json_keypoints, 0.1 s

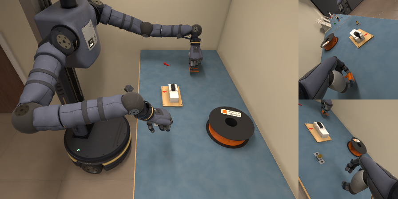R 514 -399 123, 0 0 -100, 87 50 0, 32, tips 15 23 124, 24 71 126, 7 70 126, -10 40 66, -21 39 59. L 670 159 55, 0 0 -100, -13 99 0, 8, tips 15 -31 124, 15 -62 125, 7 -45 63, -10 -41 57, -22 -42 51. Base. Camera 533 -863 729, -9 72 -69, 99 13 1
{"right": {"points": [513.6, -398.8, 243.2, 491.2, -412.0, 123.2, 536.5, -386.0, 123.3], "thumb": [15.1, 23.4, 124.4], "index": [23.5, 70.8, 125.7], "middle": [6.8, 70.4, 125.5], "ring": [-9.8, 40.0, 66.0], "little": [-21.1, 39.5, 59.4]}, "left": {"points": [670.5, 158.2, 175.2, 668.5, 172.4, 55.2, 672.0, 145.0, 55.1], "thumb": [15.2, -30.8, 124.0], "index": [15.4, -62.0, 124.9], "middle": [6.7, -44.8, 63.0], "ring": [-10.1, -41.4, 56.6], "little": [-21.7, -41.5, 51.4]}, "base": [0.0, 0.0, 0.000]}

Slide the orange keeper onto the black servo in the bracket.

{"right": {"points": [513.6, -399.0, 243.3, 491.2, -412.2, 123.3, 536.5, -386.1, 123.3], "thumb": [15.3, 22.8, 124.4], "index": [23.3, 71.2, 125.7], "middle": [6.8, 70.6, 125.6], "ring": [-9.9, 40.0, 65.8], "little": [-20.9, 39.5, 59.5]}, "left": {"points": [667.0, 147.5, 196.0, 664.4, 157.7, 76.1, 669.0, 138.3, 76.0], "thumb": [16.9, -49.6, 117.4], "index": [18.2, -44.5, 118.4], "middle": [6.6, -45.0, 62.7], "ring": [-10.1, -43.4, 55.6], "little": [-21.1, -40.8, 51.8]}, "base": [0.3, 0.0, 0.000]}
